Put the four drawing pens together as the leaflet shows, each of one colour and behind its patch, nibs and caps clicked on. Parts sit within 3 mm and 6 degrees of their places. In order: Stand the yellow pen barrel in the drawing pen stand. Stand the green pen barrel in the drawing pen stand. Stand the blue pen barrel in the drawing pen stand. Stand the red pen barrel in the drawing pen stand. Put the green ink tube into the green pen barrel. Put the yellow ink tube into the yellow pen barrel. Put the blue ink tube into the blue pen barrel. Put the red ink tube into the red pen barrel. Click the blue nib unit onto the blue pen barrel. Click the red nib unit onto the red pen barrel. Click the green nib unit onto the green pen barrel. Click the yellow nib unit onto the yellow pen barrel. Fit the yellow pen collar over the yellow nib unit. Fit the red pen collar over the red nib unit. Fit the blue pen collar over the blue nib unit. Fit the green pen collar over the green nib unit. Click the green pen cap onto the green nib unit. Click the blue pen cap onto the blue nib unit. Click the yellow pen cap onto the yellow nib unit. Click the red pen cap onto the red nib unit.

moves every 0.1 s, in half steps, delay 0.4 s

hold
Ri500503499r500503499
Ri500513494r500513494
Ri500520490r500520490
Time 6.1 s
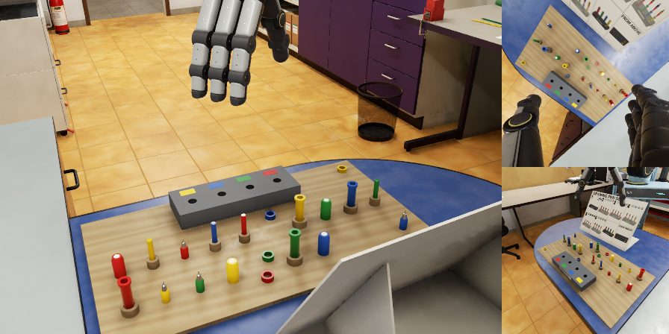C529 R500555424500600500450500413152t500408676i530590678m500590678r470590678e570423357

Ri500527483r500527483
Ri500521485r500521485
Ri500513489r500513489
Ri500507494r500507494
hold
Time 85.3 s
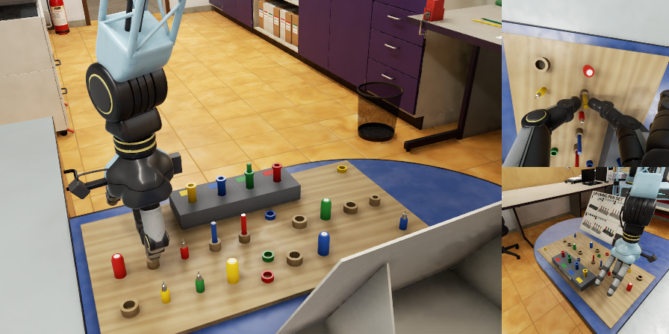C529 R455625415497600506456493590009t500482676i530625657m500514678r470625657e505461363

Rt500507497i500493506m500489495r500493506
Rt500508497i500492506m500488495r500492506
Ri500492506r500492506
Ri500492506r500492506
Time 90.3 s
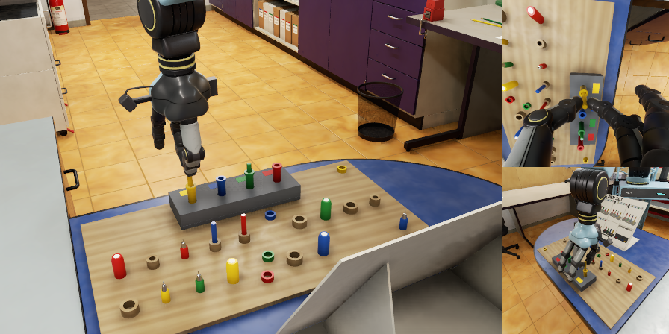C529 R469607451499600506462494592004t500484675i530595676m500512678r470597676e518459377

R499512498
R499510498
R502512499
R500512500
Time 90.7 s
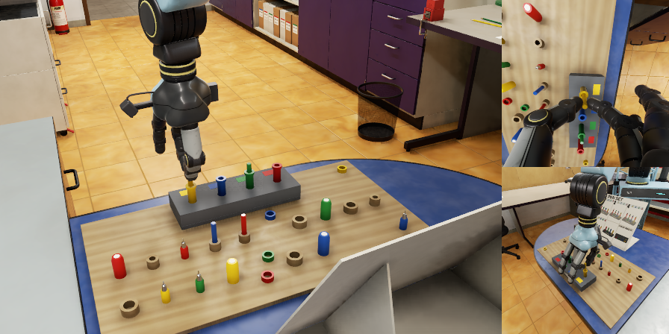C529 R469610451499600506462494592004t500484675i530595676m500512678r470597676e518461378

R500512500
R500510500
R500512500
R500512500
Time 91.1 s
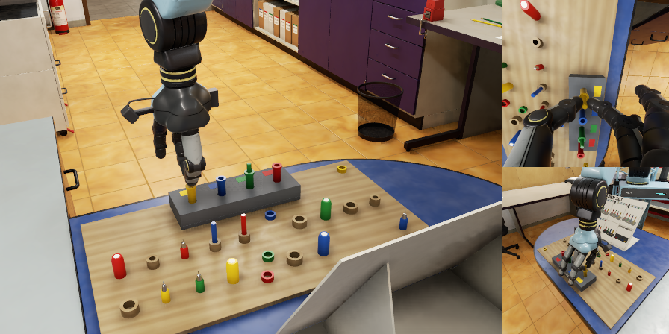C529 R469612451499600506462494592004t500484675i530595676m500512678r470597676e517462379

R499508498
R499506498
R500500500
hold
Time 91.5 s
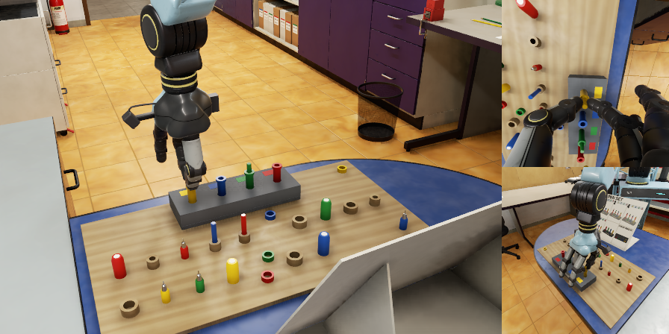C529 R469615451499600506462494592004t500484675i530595676m500512678r470597676e516464380

hold
hold
hold
hold
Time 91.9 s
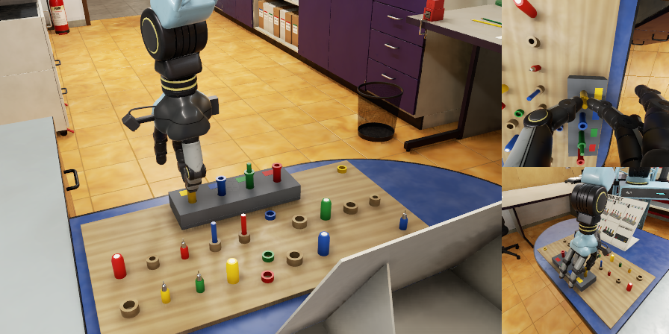C529 R469616451499600506462494592004t500484675i530595676m500511677r470597676e516464380

Rt500504499m500494498
Rt500501500m500499500
Rt500499500m500501500
hold
Rt500499499m500500499
Rt500499500m500501500
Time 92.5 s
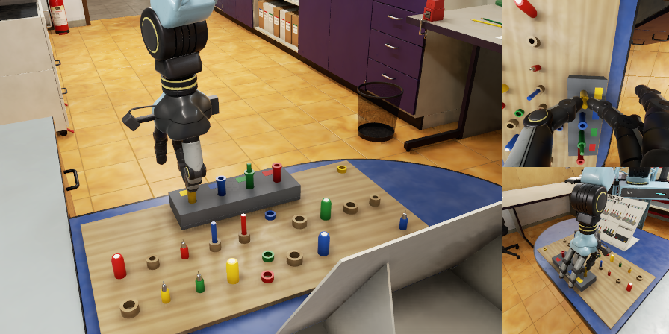C529 R469616451499600506462494592004t500484675i530595676m500512678r470597676e516464380

Rt500495500m500504500
Rt500492500i500514493m500508500r500513492
Rt500493500i500517491r500517490
Rt500497500i500517490r500516490
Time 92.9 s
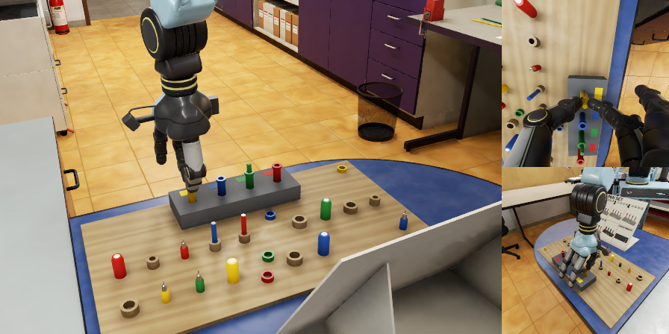C529 R469616451499600506462494592008t500483676i530595676m500513678r470597676e516464380

Ri500516489r500515489
Rt500501500i500513490r500511491
Ri500509493r500508493
Rr500505496
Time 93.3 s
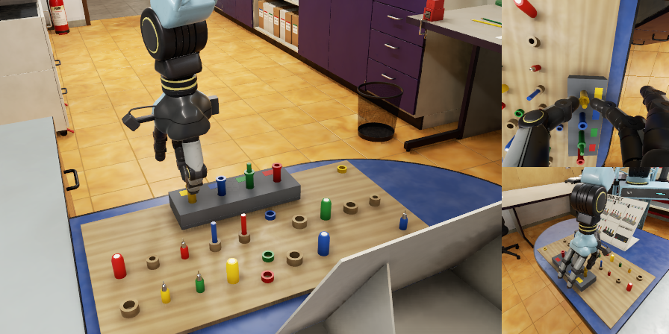C529 R469616451499600506462494592020t500476676i530606671m500520678r470607670e516464380

Ri500504496
Ri500503497
Ri500503497
R501498497i500504496
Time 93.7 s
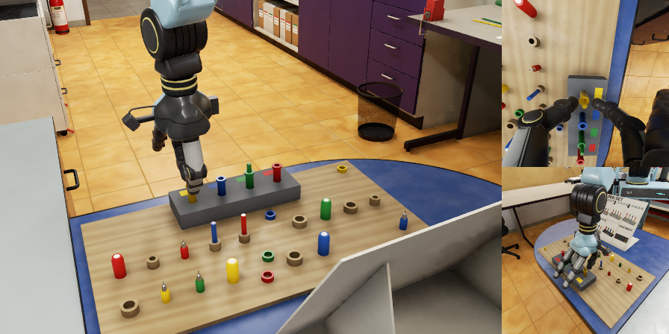C529 R469616451499600506462494592023t500476676i530621660m500522678r470621660e516464380

R501494497
R500486500
R500476500
R502468499
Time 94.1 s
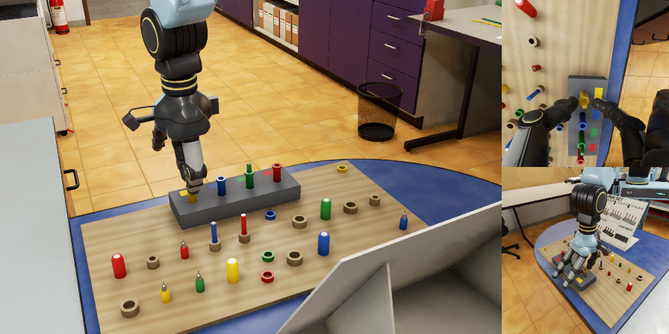C529 R469616451499600506462494592022t500476676i530622660m500522678r470625657e516464380

R506464488
R513464476500498500500
R519478460500486500500
R524490453500470500500
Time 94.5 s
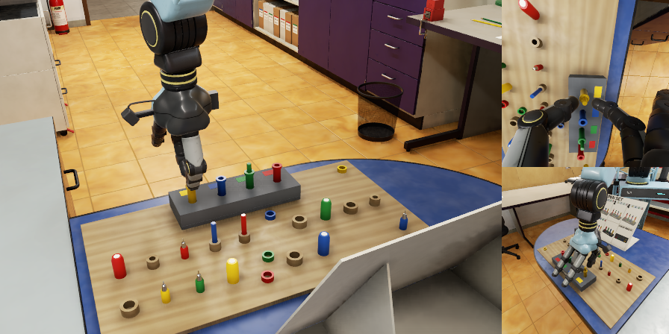C529 R469612451499600506462494592022t500476676i530622659m500522678r470625657e517463379

R527500449500462500500
R526502448500460500500t500499500
R525502446498460501500
R525502446497460499500i500503497
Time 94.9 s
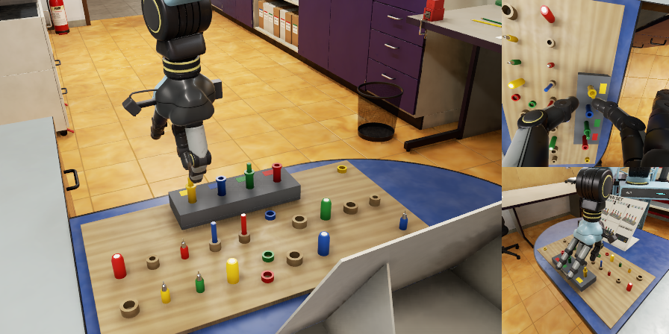C529 R472607445498600506456494590022t500476676i530622659m500522678r470625657e520456375

R525502450500460500500i500504496
R525508450500460500500
R518522463498460501500
R510536480497460499500i500503497m500501500
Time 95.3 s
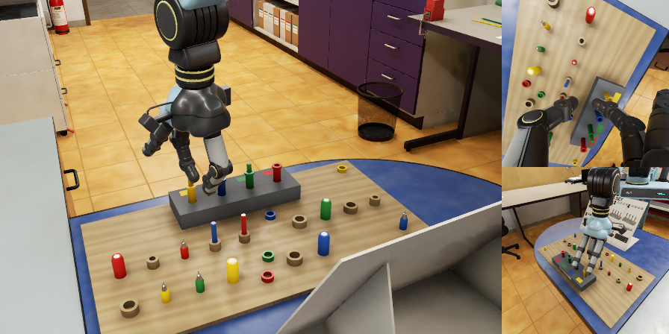C529 R476607436496600506435493576023t500476676i530622659m500522678r470625657e526450374

R505542493497460499500
R502534499500460500500
R501522502501460502500
R498516501499462503500i500503497
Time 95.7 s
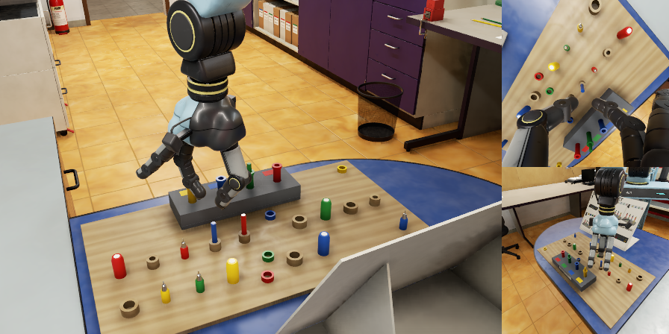C529 R481610425494600504415493552023t500475676i530622660m500522678r470625657e532446374

R500508500498474501500
hold
Ri500503497
R500500500
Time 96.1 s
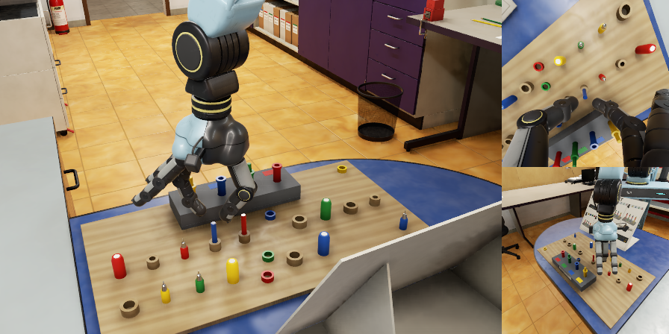C529 R481616425494600502403493525024t500475676i530621660m500522678r470625657e533450381

Ri500503497
Ri500503497
Ri500503497
Ri500503497
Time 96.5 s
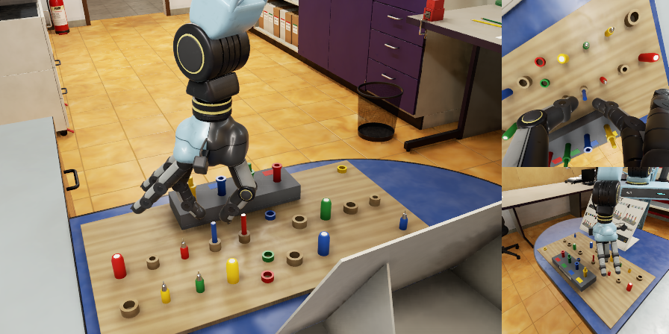C529 R481617425493600501402493517024t500475676i530619662m500522678r470625657e535452383

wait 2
R500504500i500509492
R498510501t500501500i500509492m500499500
R499518503t500502500i500507494m500496499r500499501
R501522502t500501500i500506495m500499500r500499500
R501524502t500501500m500498500
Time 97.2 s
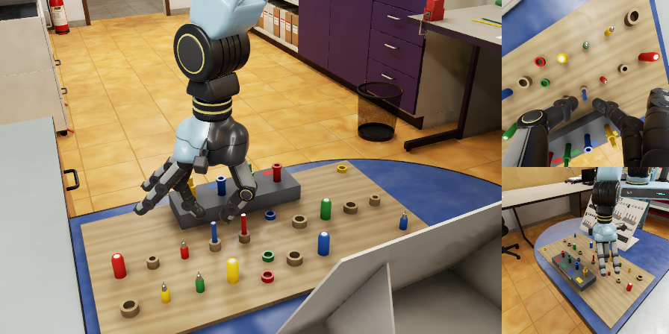C529 R481617425493600501402493517024t500475676i530616665m500522678r470625657e535452384

R500522500t500504499i500501499m500494498r500499501
R499518498t500501500i500502498m500499500r500504497
R500512500m500501501
R500506500i500504496
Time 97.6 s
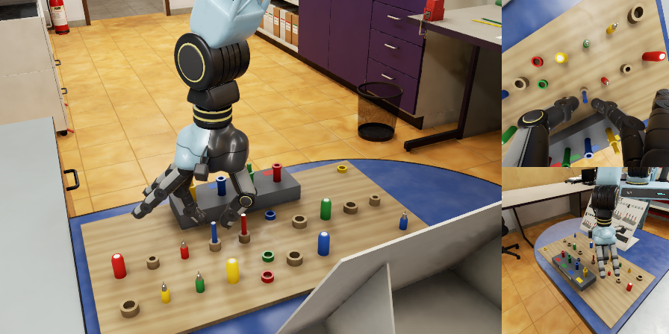C529 R481621425493600501402493517021t500477676i530622660m500520678r470622659e534454385

Rm500502501r500503497
Rm500501500
Rt500502501i500503497m500496500r500502498
Rt500504501m500495500
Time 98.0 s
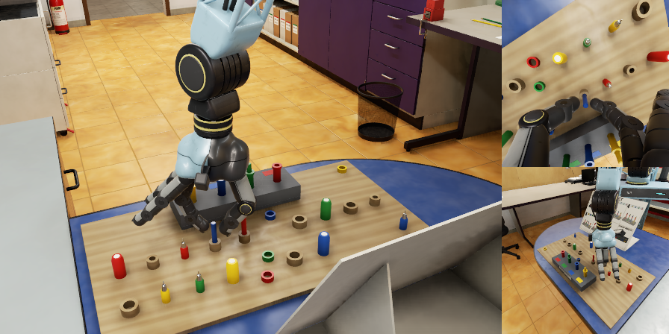C529 R481624425493600501402493517018t500478675i530622660m500519678r470622659e533456387

Ri500503497m500495500
Rt500506500m500495500
Rt500506500m500495500
Rt500506500m500495500
Rt500502499m500497499
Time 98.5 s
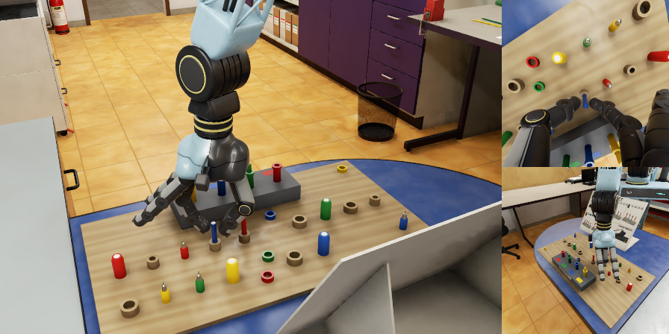C529 R481624425493600501402493517013t500480676i530621660m500516678r470622660e532456387

Rt500504497i500502498m500492496r500501499
Rt500507496i500497502m500487494r500497503
Ri500494505r500493506
Rt500508497i500493505r500492506
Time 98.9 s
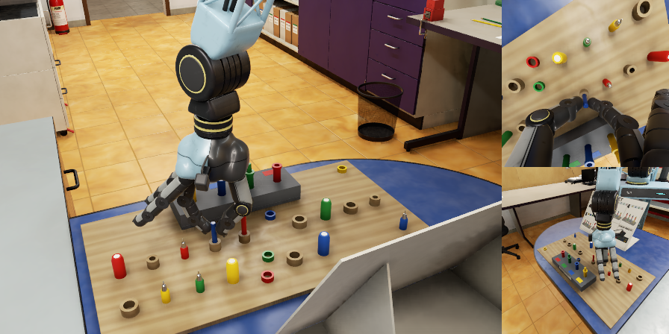C529 R481624425493600501402493517006t500485677i530621660m500514679r470622660e532456387

Ri500495503r500492506
Ri500496503r500493505
Ri500493504r500493504
hold
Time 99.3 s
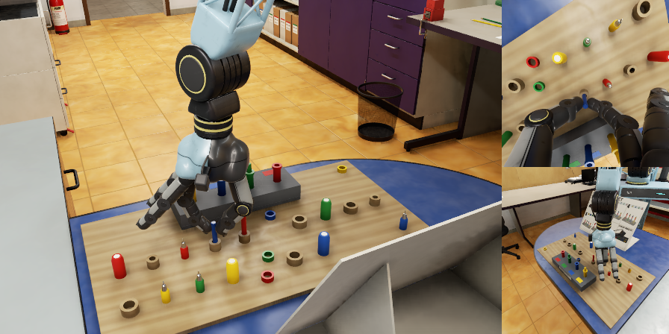C529 R481624425493600501402493517004t500485676i530614666m500512678r470617664e532456387

Ri500496502r500496502
R500492500i500495503r500494503
R500484500i500494503r500493504
R500474500
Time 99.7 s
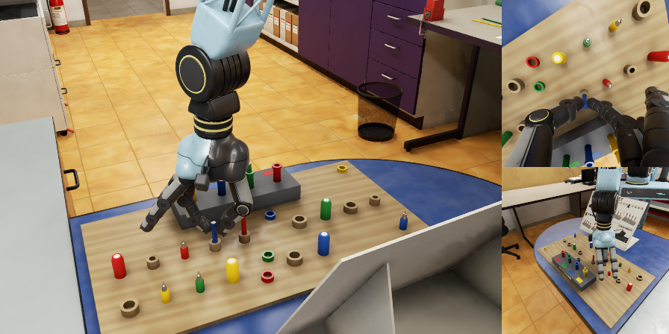C529 R481624425493600501402493517004t500485676i530609670m500512678r470608670e532456387

R500468500r500495502
R500458500i500497501r500497501
R500448500
R500442500i500497501r500498501
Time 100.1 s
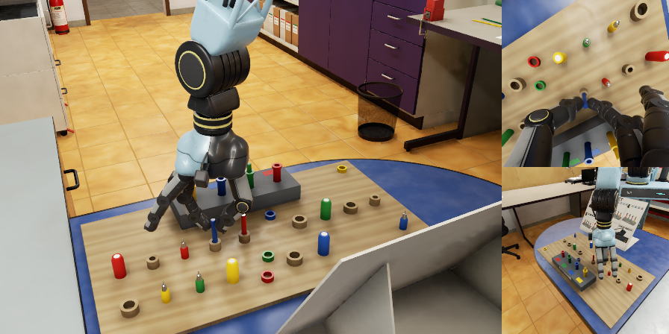C529 R481622425493600501402493517004t500485676i530600674m500512678r470600674e533455386

R500444500500502500500
R500446500500516500500
R499446503500530500500
R500450513499540498500
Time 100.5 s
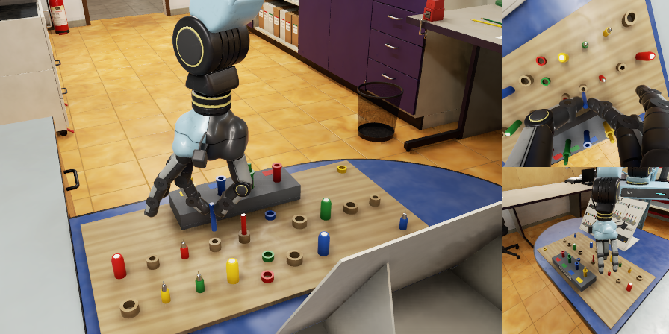C529 R481613425493600501402493517004t500485676i530596676m500512678r470596676e536450383

R500458529499542498500
R502476541500540500500
R502490550500540500500
R504500554500540500500
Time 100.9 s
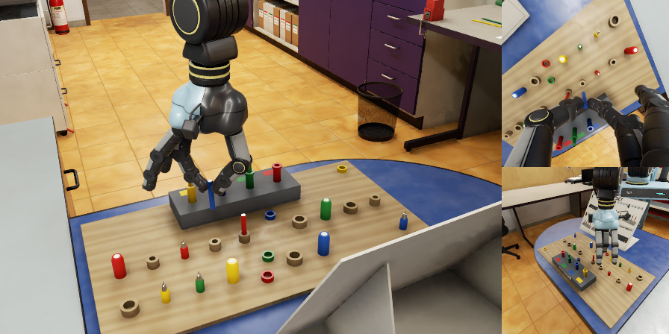C529 R481602426493600502405493531004t500485676i530595676m500512678r470595676e539444376

R502502555500540500500
R504500554500540500500
R504498556500540500500
R505498557502540499500
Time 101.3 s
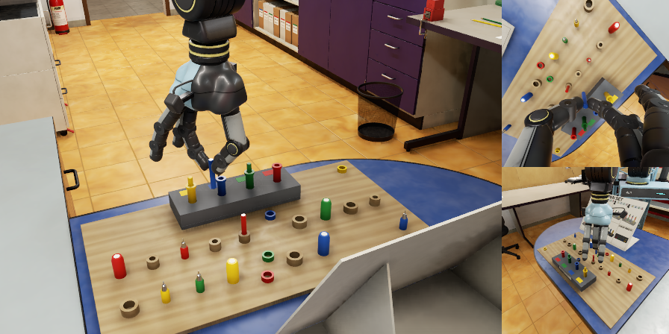C529 R482597435495600504418493557004t500485676i530595676m500512678r470595676e538442374

R505500553502540499500
R502504550503540501500
R501510544501538502500
R500518529500524500500
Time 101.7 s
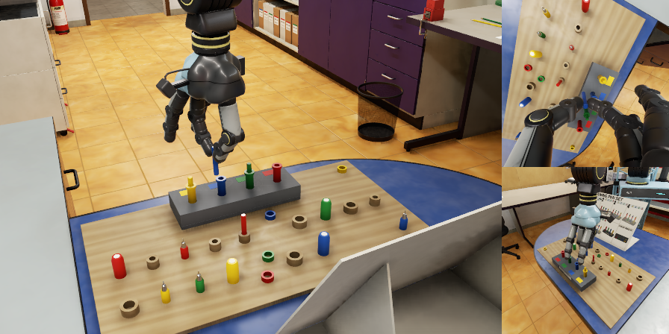C529 R482597445495600505435494576004t500485676i530595676m500512678r470595676e535446376

R501524511
R501522502
R500516500
hold
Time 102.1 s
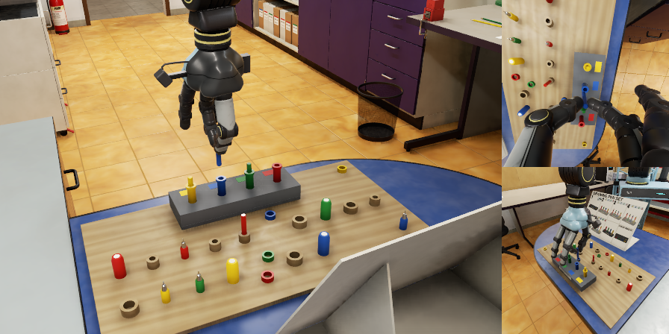C529 R483599456497600506461494592004t500485676i530595676m500512678r470595676e530451379

hold
hold
R502500499
hold
